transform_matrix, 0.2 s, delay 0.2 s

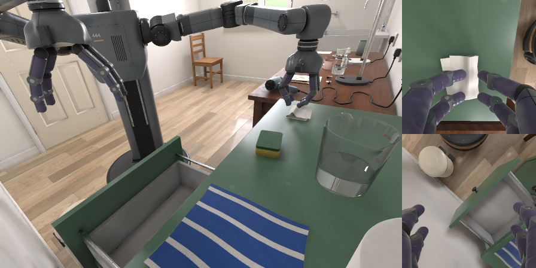R 677 39 1009, 0 0 -100, 0 100 0, 151, tips 22 -87 176, 22 87 176, -22 87 176, -22 -87 176. L 538 704 853, 0 0 -100, -72 -69 0, 18, tips 22 24 176, 22 -14 175, -22 -16 175, -22 25 175. Camera 1178 256 1160, -85 10 -52, 16 98 -8
right matrix: -1.000 -0.001 0.000 0.677 -0.001 1.000 0.000 0.039 0.000 0.000 -1.000 1.009; gripper: 0.151; thumb: 0.022 -0.087 0.176; index: 0.022 0.087 0.176; middle: -0.022 0.087 0.176; ring: -0.022 -0.087 0.176
left matrix: 0.693 -0.721 0.001 0.538 -0.721 -0.693 -0.004 0.704 0.004 0.001 -1.000 0.853; gripper: 0.018; thumb: 0.022 0.024 0.176; index: 0.022 -0.014 0.175; middle: -0.022 -0.016 0.175; ring: -0.022 0.025 0.175

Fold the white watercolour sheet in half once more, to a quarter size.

right matrix: -1.000 0.000 0.000 0.678 0.000 1.000 0.000 0.039 0.000 0.000 -1.000 1.008
left matrix: 0.693 -0.721 0.003 0.537 -0.721 -0.693 0.003 0.703 0.000 -0.004 -1.000 0.855; gripper: 0.023; thumb: 0.022 0.022 0.176; index: 0.022 -0.021 0.176; middle: -0.022 -0.021 0.176; ring: -0.022 0.022 0.176
